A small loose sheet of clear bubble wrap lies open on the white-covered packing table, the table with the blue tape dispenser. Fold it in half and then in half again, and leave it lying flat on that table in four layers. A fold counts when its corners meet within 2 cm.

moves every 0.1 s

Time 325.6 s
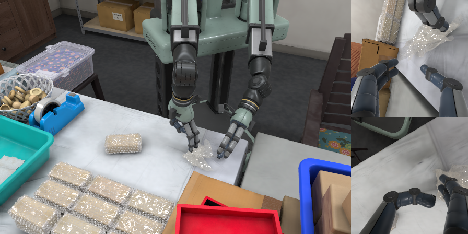C540 R501666424492599508570511429026t500526600i512570646m488570646e506603444 L534662400448550431501582558046t500532646i512469646m488469646e570624465

hold
hold
L497500496
L493500493
L489501491
L488501490501500501500
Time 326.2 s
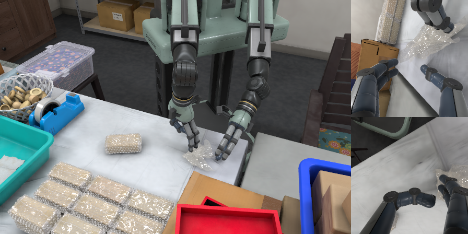C540 R501666424492599508570511429026t500526600i512570646m488570646e506603444 L532663398448550431501581558046t500532646i512469646m488469646e569625464

L488500492
L488500495
L489500498500501500500
L489500500
L490499501
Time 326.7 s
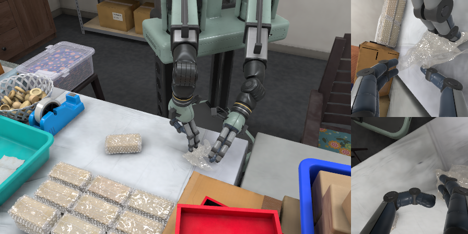C540 R501666424492599508570511429026t500526600i512570646m488570646e506603444 L527663396447550432501581558046t500532646i512469646m488469646e565625461

L490499502
L493499502
hold
hold
hold
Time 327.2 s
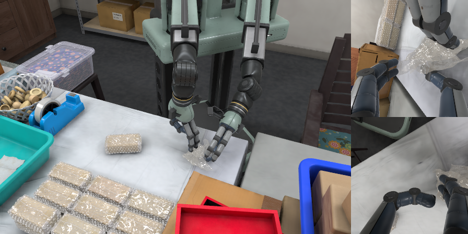C540 R501666424492599508570511429026t500526600i512570646m488570646e506603444 L525663397447550432501581558046t500532646i512469646m488469646e563625462

hold
Lt500499500i500501500m500501500
L500500500t500495500i500504500m500505500
L499500501
L498500502t500495500i500504500m500505500
L497500502t500495500i500504500m500504500
Lt500495500i500504500m500504500
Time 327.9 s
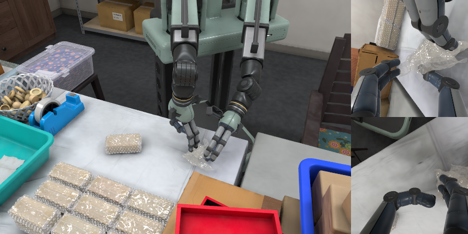C540 R501666424492599508570511429026t500526600i512570646m488569646e506603444 L525663397447550432501581558035t500526646i512473646m488475646e562625462

L498501500t500495500i500504500m500504500
Lt500495500i500504500m500504500
L499502499t500495500i500504500m500504500
L499502499t500495500i500504500m500504500
L499502498t500495500i500504500m500499500
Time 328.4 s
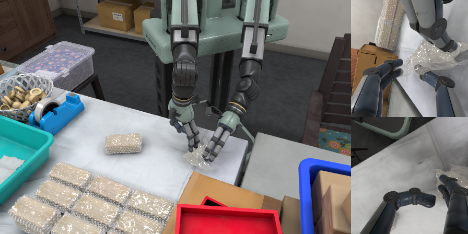C540 R501666424492599508570511429026t500526600i512570646m488569646e506603444 L524663397447550432501581558022t500518646i512479646m488480646e562625462

Lt500495500i500504500
L499501498500499500500t500495500i500504500
L499501498t500495500i500499500
L499502498t500495500
Lt500495500
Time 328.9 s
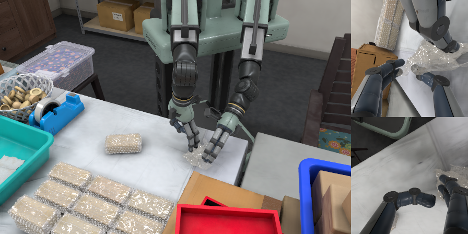C540 R501666424492599508570511429026t500526600i512570646m488569646e506603444 L523664397448550431501581558014t500511646i512481646m488478646e561626462

Lt500495500
L500501499t500495500
Lt500495500
L500500498t500495500
L500500498t500495497i500504499m500504499
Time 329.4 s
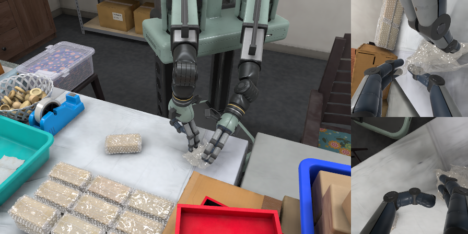C540 R501666424492599508570511429026t500526600i512570646m488569646e506603444 L523664396448550431501581558007t500504646i512480646m488478646e561626462

Lt500491495i500509498m500509498
Lt500487492i500513496m500513496
Lt500489494m500510497
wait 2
Li500511497
hold
Lt500492496m500502500
L501499500t500502499i500505498m500497501
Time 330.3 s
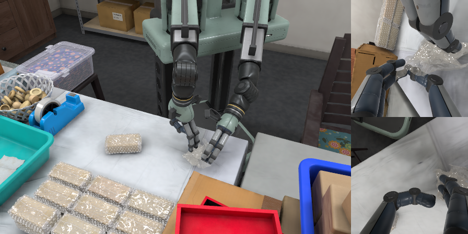C540 R501666424492599508570511429026t500526600i512570646m488569646e506603444 L523664396448550431501581558000t500498643i512484646m488489644e561626461

Lt500519503i500495500m500489503
L502498500t500525503i500489501m500484503
Lt500526502i500488501
L502498500
L502498500500501500500t500508500
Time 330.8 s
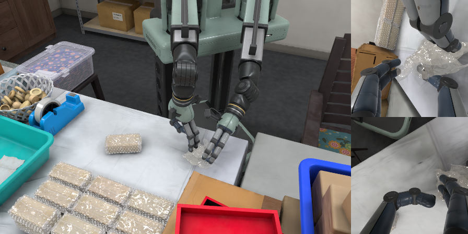C540 R501666424492599508570511429026t500526600i512570646m488569646e506603444 L524664396448550431501581558036t500526645i512473647m488474647e561626461

L502498500i500499500m500498500
L502498500
hold
L502498500
L502498500
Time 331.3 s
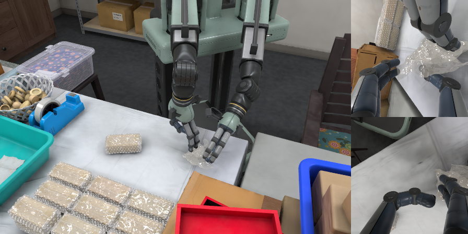C540 R501666424492599508570511429026t500526600i512570646m488569646e506603444 L524663396447550431501581558040t500529645i512472647m488472647e562626461

L503498500
L504498501
L505498501
L507498502
L508497502
